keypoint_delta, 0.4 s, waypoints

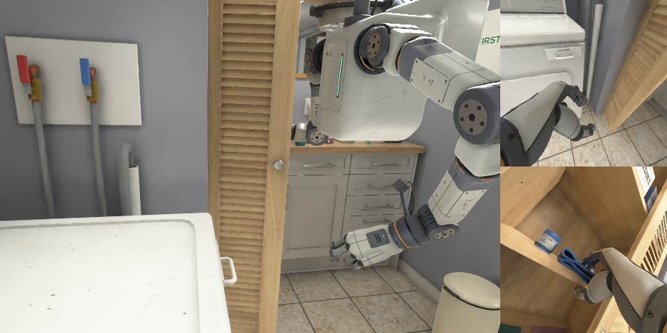R -222 165 1187, -85 51 11, -51 -86 6, 41, tips 15 24 124, 24 80 126, 6 80 125, -10 40 66, -21 39 59. L 254 394 665, -11 79 60, 98 -1 19, 45, tips 15 -17 124, 24 -77 125, 6 -77 125, -10 -40 66, -21 -39 60. Camera 1256, 1 26 96, 100 -4 0

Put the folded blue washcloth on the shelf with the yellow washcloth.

R491487498506498504518531504t500504500i500484500m500485500r500500501l500500500 L500500500495500499504500501t500501500i500500500m500499500r500500500l499500500
